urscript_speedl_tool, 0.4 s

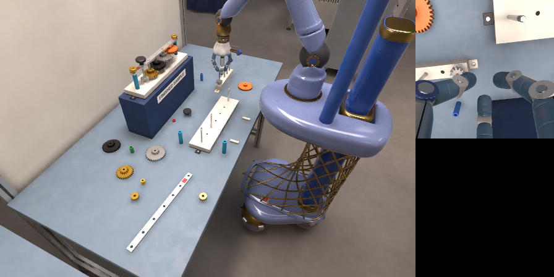R 66 661 1133, -1 100 -1, -87 -1 -49, 24, tips 0 -20 147, 17 10 147, -17 10 147. Base. Camera 822, 0 71 70, 100 0 0

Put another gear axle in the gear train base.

speedl(in_tool([-0.187, -0.155, 0.002, 0.00, 0.02, 0.09]), a=5)
rq_move(213)
set_thumb([0.000, 0.000, 0.000])
set_index([0.000, 0.000, 0.000])
set_middle([0.000, 0.000, 0.000])
set_base([0.000, 0.000, 0.000])
